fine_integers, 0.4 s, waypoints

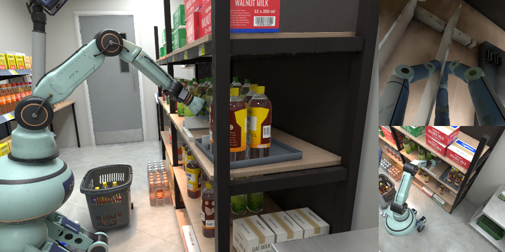R 713 123 951, 79 -9 -61, -10 -99 1, 0, tips 0 -10 146, 5 3 145, -5 3 146. Base. Camera 292 -1009 1204, 24 94 -24, 97 -26 -4
71289,12286,95079,27669,-1390,13705,0,0,-1025,14580,452,317,14542,-511,349,14558,0,0,0

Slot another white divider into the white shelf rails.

71740,12266,94146,27671,-1399,13708,3553,0,1713,12762,-2628,-1552,11461,2581,-1508,11480,13,-7,-3
